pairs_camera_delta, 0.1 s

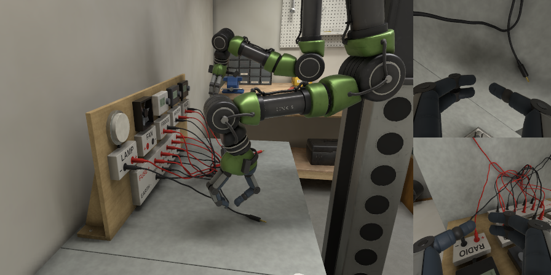R 31 -169 1164, -20 98 5, -14 2 -99, 20, tips 0 -19 130, 12 18 131, -12 18 131. L 57 168 679, -18 96 21, 93 10 36, 20, tips 0 19 129, 12 -18 130, -12 -18 130. Base. Camera 1252, -2 -95 -33

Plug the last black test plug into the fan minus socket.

R: position x=+25 y=-29 z=+71 rotation rx=+7.6 ry=+1.2 rz=+0.0 grip=+1 thumb thumb_x=+0 thumb_y=+0 thumb_z=+0 index index_x=+0 index_y=+0 index_z=+0 middle middle_x=+0 middle_y=+0 middle_z=+0 | L: position x=+30 y=+10 z=+26 rotation rx=+5.0 ry=-17.9 rz=-13.0 thumb thumb_x=+0 thumb_y=+0 thumb_z=+0 index index_x=+0 index_y=-1 index_z=+0 middle middle_x=+0 middle_y=-1 middle_z=+0 | base forward=+0 left=+0 turn_left=+0.0
